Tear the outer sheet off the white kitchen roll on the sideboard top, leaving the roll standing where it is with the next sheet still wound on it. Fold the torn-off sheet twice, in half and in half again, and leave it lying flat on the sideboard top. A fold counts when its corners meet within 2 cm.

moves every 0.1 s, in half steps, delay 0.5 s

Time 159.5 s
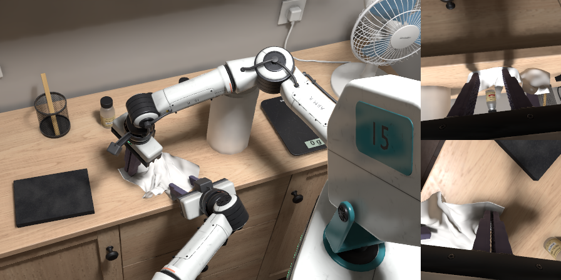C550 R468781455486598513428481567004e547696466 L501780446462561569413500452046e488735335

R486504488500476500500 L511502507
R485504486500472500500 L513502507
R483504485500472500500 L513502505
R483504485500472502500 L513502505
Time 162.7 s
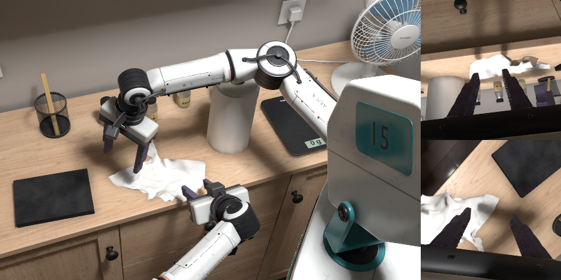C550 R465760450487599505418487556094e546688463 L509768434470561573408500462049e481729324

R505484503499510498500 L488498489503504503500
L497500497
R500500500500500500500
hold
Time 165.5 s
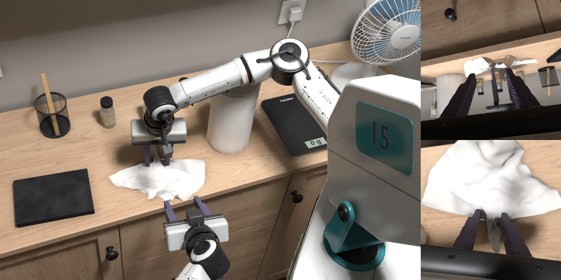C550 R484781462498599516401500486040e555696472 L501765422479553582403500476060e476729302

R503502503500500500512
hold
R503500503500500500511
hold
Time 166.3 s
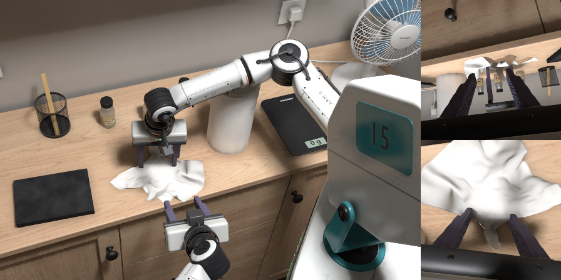C550 R485781463498599516401500486074e556696472 L501765422479553582403500476060e476729302

R501500502
hold
hold
hold
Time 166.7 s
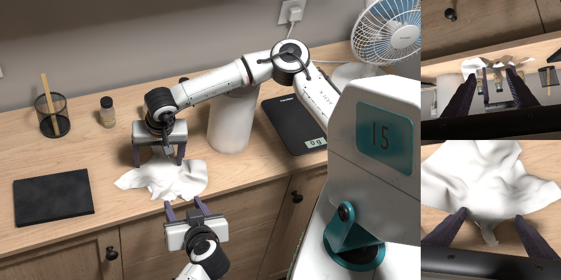C550 R485781463498599516401500486097e556696473 L501765422479553582403500476060e476729302

L502502499500500498500
L509506498500500492500
L521512499498500483500
L536518497499502473500
L553524495498502460500e501508494
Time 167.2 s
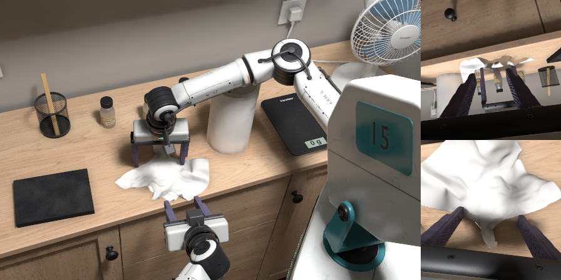C550 R486781464498599516401500486108e557696473 L501765422479553582403500476060e476729302

L568528491497500448500e501504494
L582524488495498437500e502508492
L593518484494496426500e503512488
L601506484493494416500e503512488
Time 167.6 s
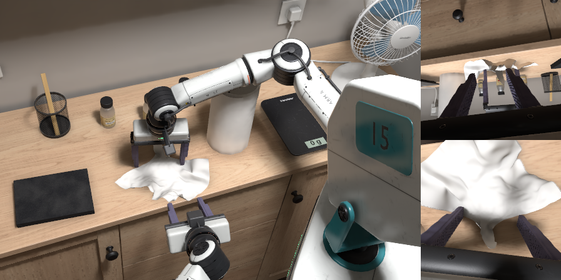C550 R486781464498599516401500486108e557696473 L506768421487556582404512476060e477730301

L605492483489490404500e505514489
L601474482485486397500e505516487
L592456486482482390500e506518485
L576440492482480384500e506516485
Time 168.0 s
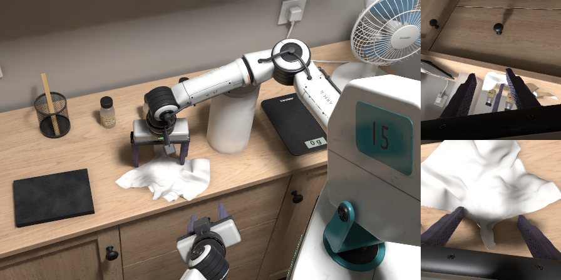C550 R486781464498599516401500486108e557696473 L523773419512559580419553473060e477733300

L554428497479476379500e506514483
L526420504474474376500e506514483
L501420513472472373500e508516485
L470428521472468375500e508518485
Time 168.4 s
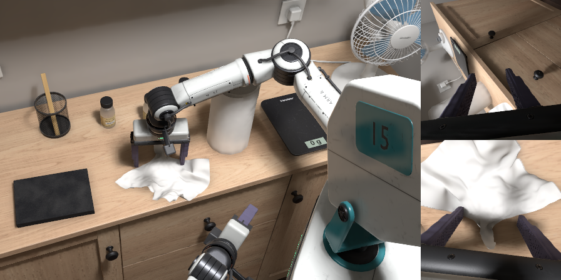C550 R485781464498599516401500486108e557696473 L545767415544544578481590460060e478737297

L445442523471466377500e510522484
L422462524473466378500e513524483
L406486522474464382500
L397510515475462388500e512522485
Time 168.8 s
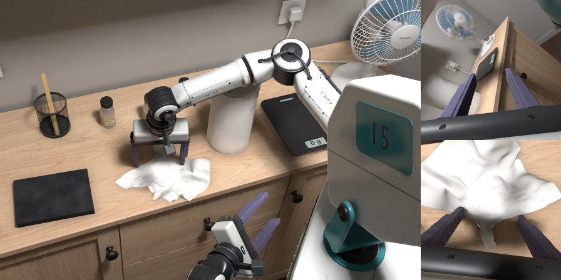C550 R486781464498599516401500486108e557696473 L551751416554511583566556450060e480740293

L395534508477460397500e510518486
L399552501478462406500e509514488
L407564493480462415500e509514488
L419570486482464423500e509512490
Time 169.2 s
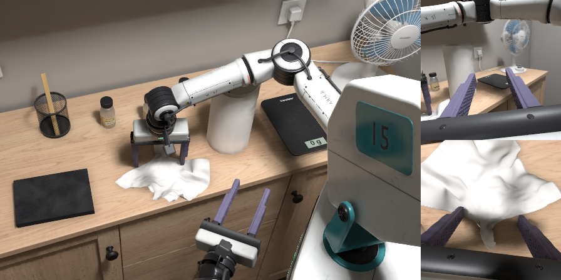C550 R485781464498599516401500486108e557696473 L535742421530490595590468469060e482744290

L433572479484466434500e506508491
L446566476485470447500e506506493
L462558478488476458500e505506495
L473546483491480469500e501504496
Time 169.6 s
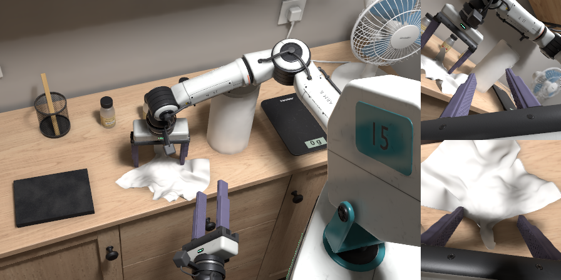C550 R485781464498599516401500486108e557696473 L515751422499496600554416497060e484746287

L481532487493486480500
L492516492497494489500
L497504497499498498500
hold
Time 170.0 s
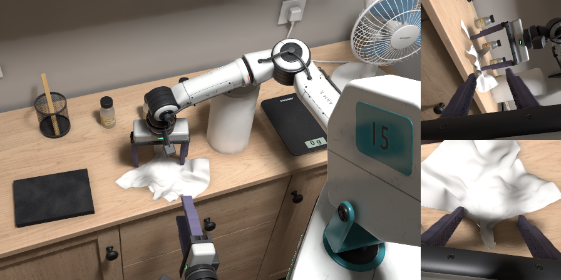C550 R486781464498599516401500486108e557696473 L501766417477513597509402516060e485748285

hold
L502500500500500500500
R500500500500500500497 L500500500500500500496
R500494502500498500500 L500500502498502500500
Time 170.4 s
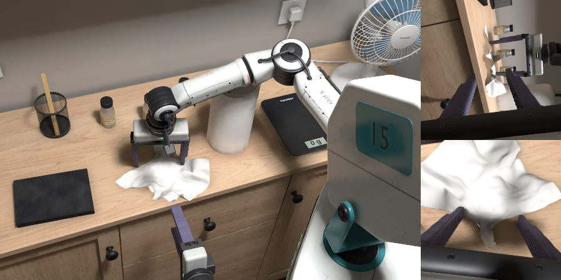C550 R486781464498599516401500486108e557696473 L498772415472520594494402519060e486749284

R500484500500498500490 L499498506496502499491
R499470498500494500500 L495498511492504498500
R497462495500490500492 L494498515490508498491
R488464489500480500500 L493496519488510497500
R479474478500470500490 L493496519486510498495
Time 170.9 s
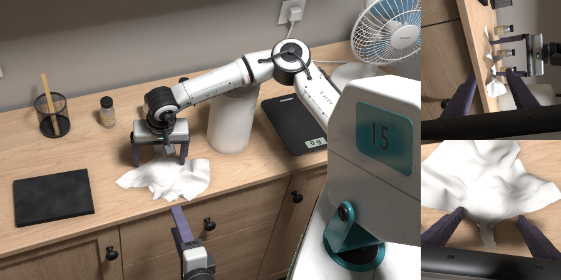C550 R485781464498599516401500486105e557696473 L498772415472521594494402520060e485749284

R471482470500464500500e483490485 L493496519484510498500
R469484469500462500496e480488482 L493496519484510496500
R469486469500462500500 L493496519486510497500
R471492470500464500500 L494496517486510497500
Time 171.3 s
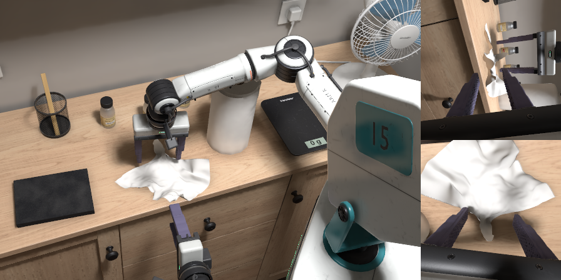C550 R484774463496599515403500477090e558693473 L497771418477528593494404527047e481742288

R473508477500474500500 L494496515490508498500
R477524484500486500500 L496496509492504498497
R485532492 L497498503496502499500
R493532496 L500500502
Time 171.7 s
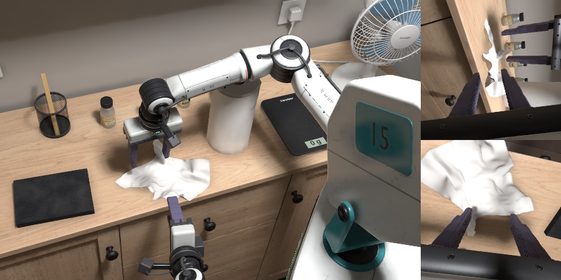C550 R478770456492599514413500451076e553691469 L496770423485538591494408538042e476730293

R498530500500500502500
R500530500
R500524500
R500518500
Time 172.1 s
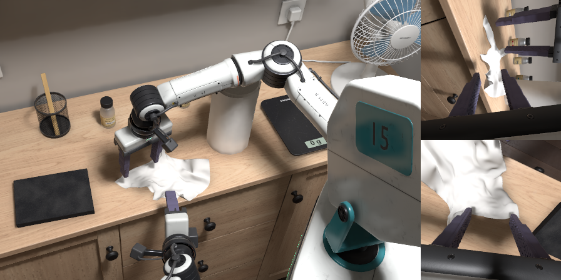C550 R473774452491599513420501440076e549694467 L495769425489544589495410543039e475722297

R500510500
hold
hold
hold
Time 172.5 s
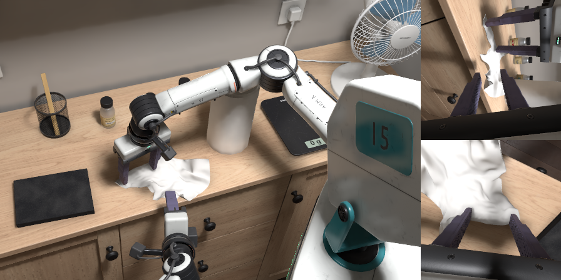C550 R473780452490599513420500440076e549696467 L494769425489544589495410543039e475722297

L500504508
L499508518
L498512524
L497514528
L497514530
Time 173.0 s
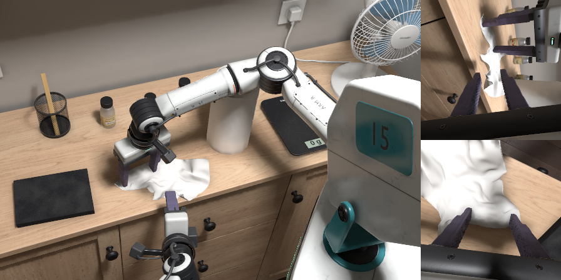C550 R473781452490599513420500440076e548697467 L494769425489544589495410543039e475722297

L497514530
L496512526
L497510520500500500492
L500508508
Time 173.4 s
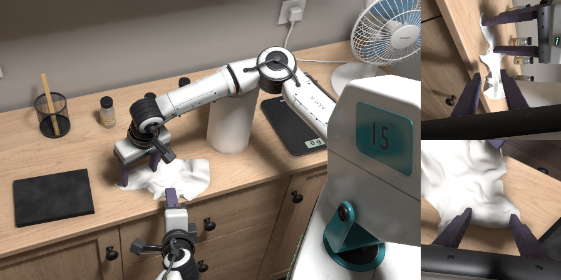C550 R473781452490599513420500440076e548697467 L494772430489544589495410543039e475724302

L500506500500500500483
L499506496
L501508494500500500482
L501510494
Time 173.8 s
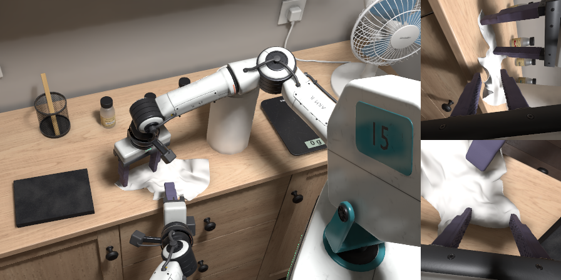C550 R473781452490599513420500440076e548697467 L493774435489544589495410543039e476726306

L500508498
L500502502
L500498506
hold
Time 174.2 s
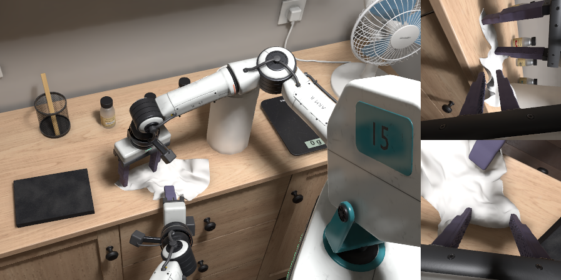C550 R473781452490599513420500440076e548697467 L494776435489544589495410543013e476727306

L500498502
L499496496
L501494490
L501494488
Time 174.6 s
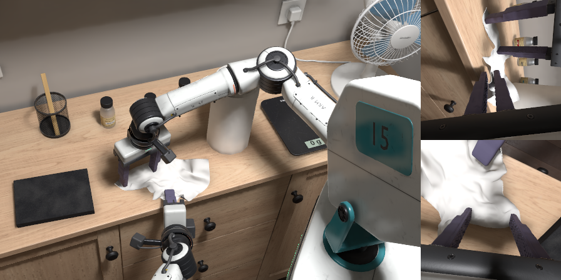C550 R473781452490599513420500440076e548697467 L494777435489544589495410543013e476728306

L501494488
L501494488
L501494488
hold
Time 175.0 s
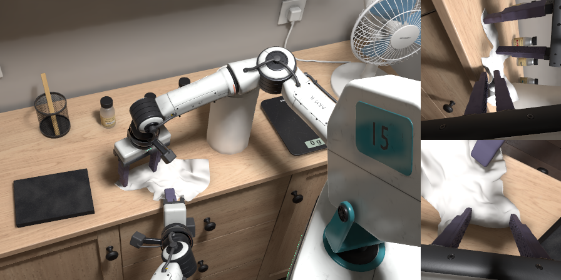C550 R473781452490599513420500440076e548697467 L494776434489544589495410543013e476727306

hold
L502500500
hold
hold
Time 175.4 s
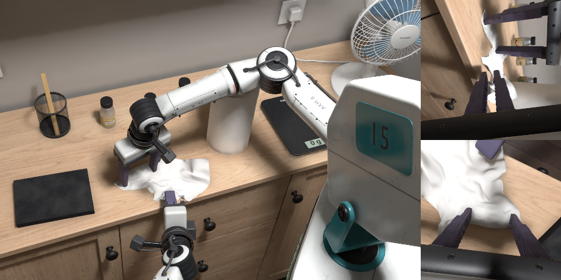C550 R473781452490599513420500440076e548697467 L494775432489544589495410543013e476727304

L500500502508496502507
L500500502516492504500
L498498501523490506500
L496498501529488507500
L496498499532486506500
L499498498532486506500
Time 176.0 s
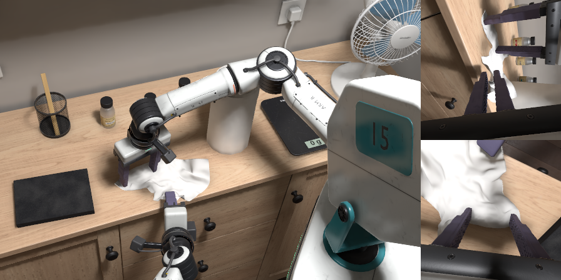C550 R473781452490599513420500440076e548697467 L494774432488542590495409541013e476729302

L499498498531486508500e570594483
L499498498529486507500
R500502500 L500492498521490505500
L500490498514492503500
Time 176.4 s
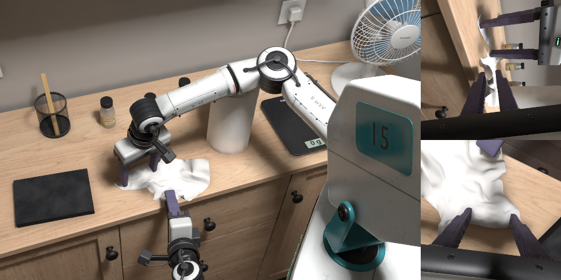C550 R473781452490599512420500440076e548697467 L494774432480526595496403525020e481744298

L498488500
L500490502
L500494502
hold
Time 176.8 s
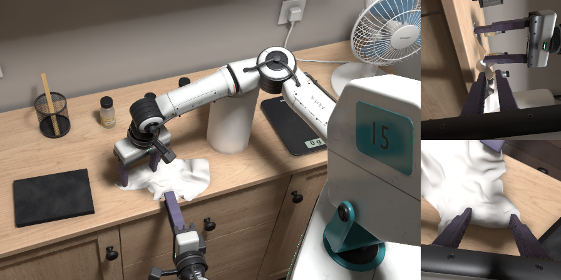C550 R473781452490599512420500440076e548697467 L493774431470504595499400504020e496764294

hold
L500500500500500500495
L500502502500500500493
hold
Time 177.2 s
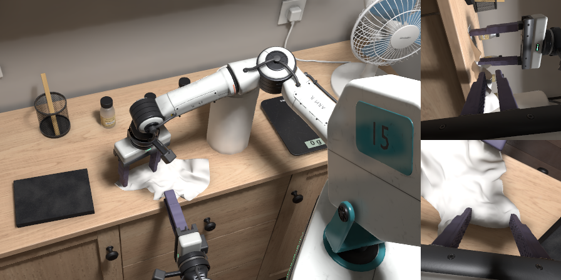C550 R473781452490599513420500440076e548697467 L493771431467500595500400500020e499767294

L498504500
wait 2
L501500496
L502500492
L503500488
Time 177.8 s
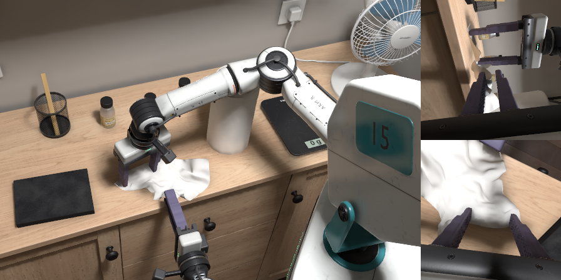C550 R473781452490599513420500440076e548697467 L493771432467500595500400500020e500768294

L505498489
L503498488
L503498488
L503498488
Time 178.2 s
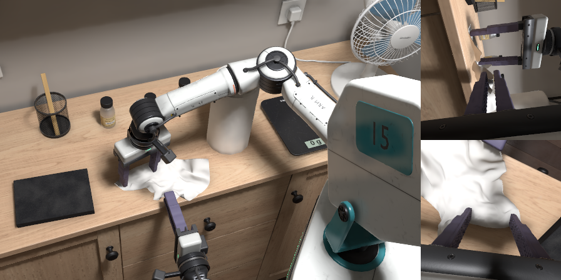C550 R473781452490599513420500440076e548697467 L493772431467500595500400500013e500768294

L502500490
hold
hold
L500500500
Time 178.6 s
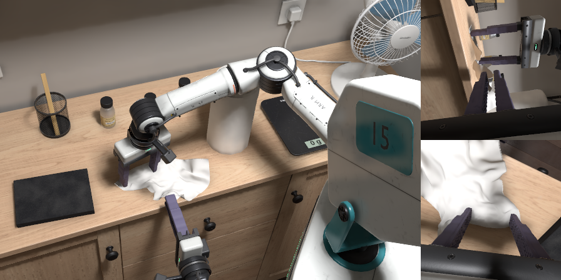C550 R473781452490599513420500440076e548697467 L494772428467500594500400500013e500767291

hold
L500500500502500500496
L500500498506500501500
L501502496509500504500
L501500496511500505500
L501498496512500503500
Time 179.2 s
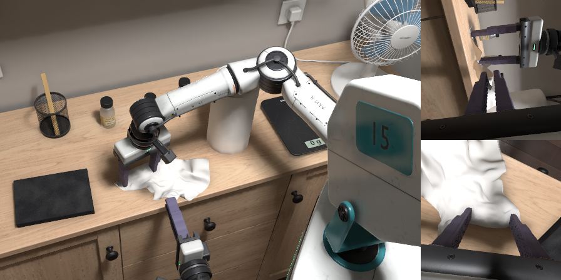C550 R473781452490599513420500440076e548697467 L494771427467500595500400500013e500767289

L501498496512500503500
L501498496511500505500
hold
hold
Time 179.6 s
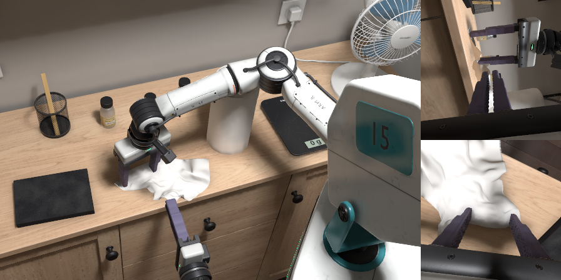C550 R473781452490599513420500440076e548697467 L494772426467495594502400495008e503770289

hold
L500500502492502498508
L500498502483506496515
L500496502475508492500
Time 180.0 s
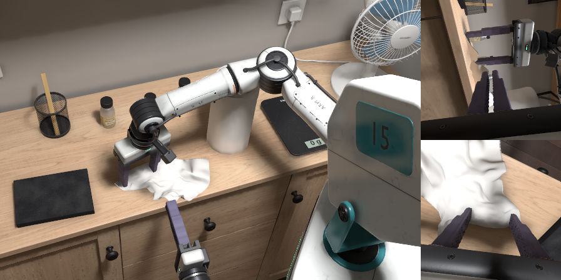C550 R473781452490599513420500440076e548697467 L495771425468486594505401487008e508773288

L500498500471510493523
L502502500469510492500
L500502500467510492507
L500502500467510492500
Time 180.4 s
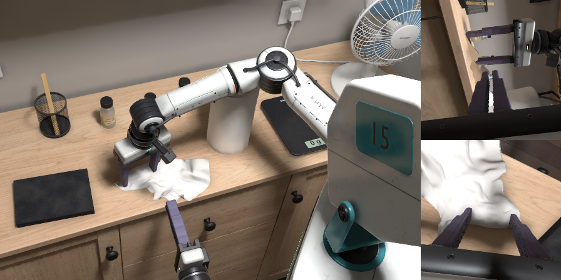C550 R473781452490599513420500440076e548697467 L495771425469490594504400491008e507773287

L499502498468510490500
L500502498471508491500
L500500498479506495500
L500500498488504497500
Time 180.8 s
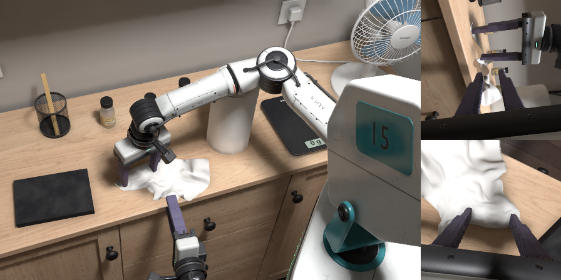C550 R473781452490599513420500440076e548697467 L495770426476515596498401515038e489755289

L500500498494502499503
hold
hold
hold
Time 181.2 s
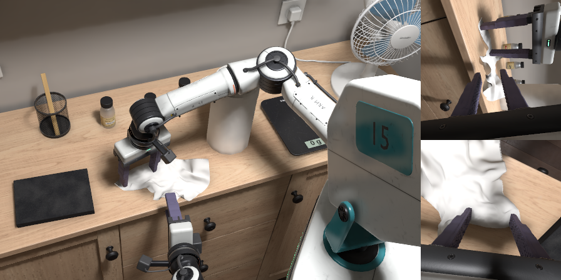C550 R473781452490599513420500440076e548697467 L495771425483535592494406535038e479737294

L498500500500500500503
hold
hold
hold
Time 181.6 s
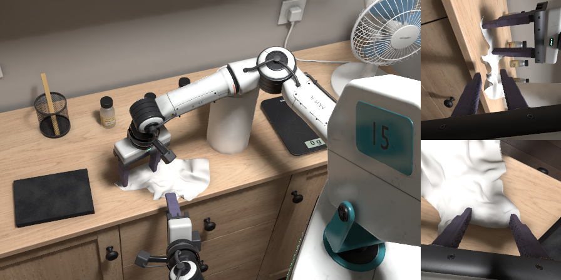C550 R473781452490599513420500440076e548697467 L495771425484538591494407537038e478734294

L502504500510494502496
L503508497519488505492
L504512491525482506500
L503512488531480510497
L505512489534478511500e580610477
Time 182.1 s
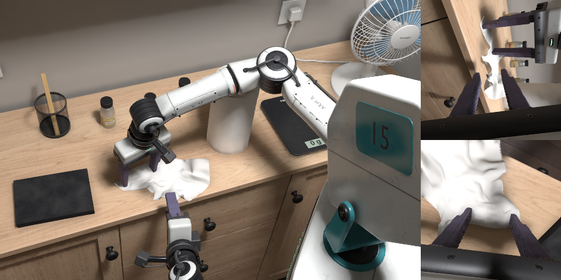C550 R473781452490599513420500440076e548697467 L495771425484538591494407537041e478734294

L503512486534478511500
L502508492534486511500
L500504498534494511500
L499504504532502510500
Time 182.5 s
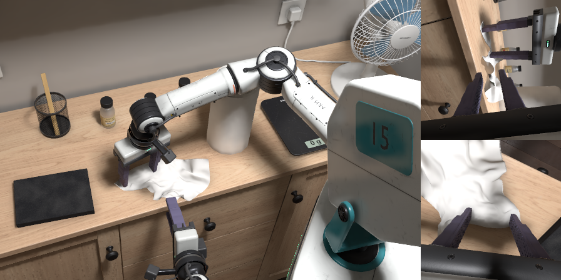C550 R473781452490599513420500440076e548697467 L495773423472520594495402520030e488754290

L498502510532506512500
L497502512532508512500
L499500510532510512500
L500498508534510513500
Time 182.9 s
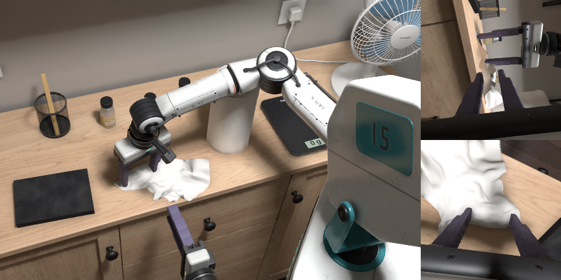C550 R473781452490599513420500440076e548698467 L495774421462497592501400497030e501768287

L500498508532510512500
L499496512525508508500
L496490517515506506500
L495486521
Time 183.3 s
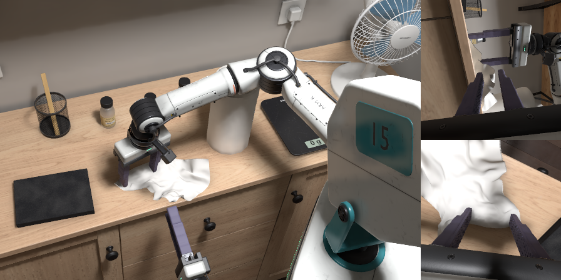C550 R473781452490599513420500440076e548698467 L495776423467472590508404474030e507773290

L492484523
L493484521
L494484515
L498486510
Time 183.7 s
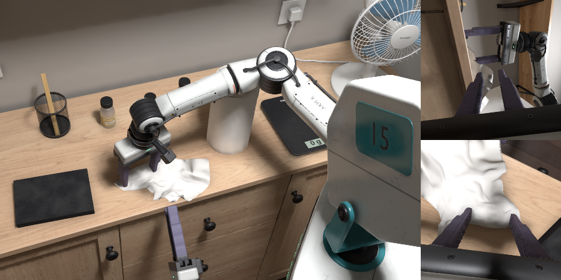C550 R473781452490599513420500440076e548698467 L495774426476450584514413452030e506772304

L499488506
hold
hold
hold
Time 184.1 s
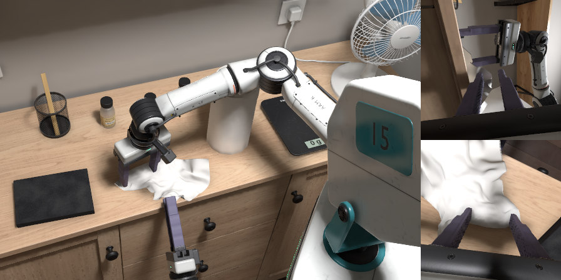C550 R473781452490599513420500440076e548698467 L493771430477450583514413452030e505771307

L501504496500500500497
L501506494
L501506494
L501504496
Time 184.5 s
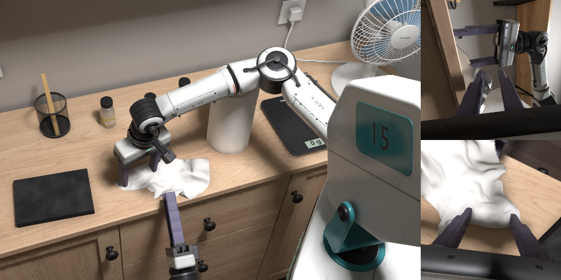C550 R473781452490599513420500440076e548698467 L493769431477450583514413452030e504771307

L500502498500500500488
L500498502
L500496502
hold
hold
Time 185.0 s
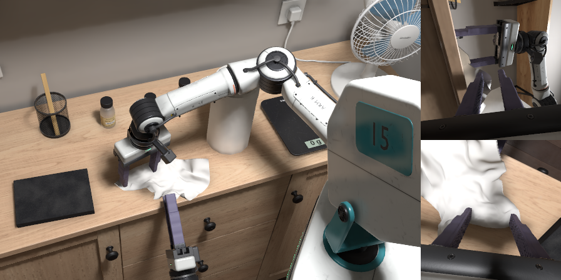C550 R473781452490599513420500440076e548698467 L493770430477450584514413452027e504771306

hold
L500494498
L501488494
L501484494
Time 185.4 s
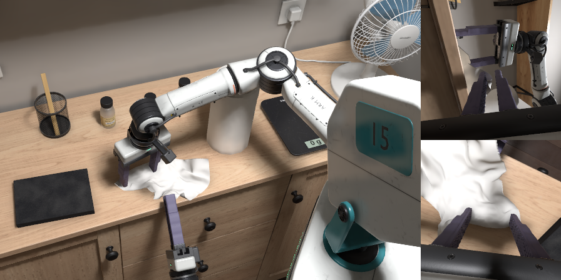C550 R473781452490599513420500440076e548698467 L493770430477450583514413452018e504771306

L501484494
L502482492
L502482492
L502484492
L501488494
